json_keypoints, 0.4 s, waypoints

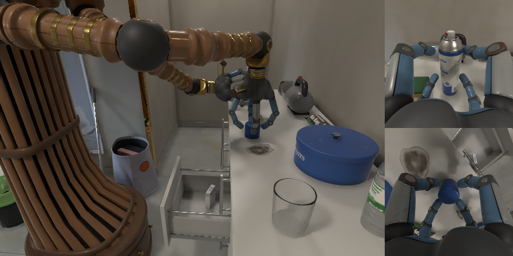R 799 -31 505, 0 0 -100, 0 100 0, 66, tips 0 -44 177, 41 0 176, 0 41 176, -41 0 176. L 823 240 573, 99 13 -5, 13 -69 71, 95, tips 0 58 178, 56 0 177, 0 -56 177, -57 0 178. Camera 693 -839 869, -13 90 -42, 99 13 -4
{"right": {"points": [799.0, -30.2, 625.3, 798.8, -73.6, 505.5, 798.8, 12.1, 505.1], "thumb": [0.0, -44.4, 176.7], "index": [41.0, -0.1, 176.2], "middle": [0.0, 40.8, 176.0], "ring": [-40.9, -0.1, 176.0]}, "left": {"points": [704.4, 223.8, 579.4, 830.7, 200.1, 614.2, 815.7, 279.8, 532.5], "thumb": [0.0, 58.3, 177.7], "index": [56.5, 0.0, 177.5], "middle": [0.0, -56.4, 177.5], "ring": [-56.7, 0.1, 177.5]}}

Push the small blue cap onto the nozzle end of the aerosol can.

{"right": {"points": [799.1, -30.5, 618.3, 798.9, -77.7, 498.3, 798.9, 16.7, 498.3], "thumb": [0.0, -47.2, 178.7], "index": [47.6, -0.1, 179.0], "middle": [0.0, 47.7, 178.8], "ring": [-47.7, -0.1, 178.8]}, "left": {"points": [713.4, 224.7, 578.0, 840.6, 197.0, 616.5, 823.7, 284.7, 526.6], "thumb": [0.0, 62.3, 178.7], "index": [63.7, -0.3, 179.2], "middle": [0.4, -63.7, 179.2], "ring": [-63.1, 0.4, 179.4]}}
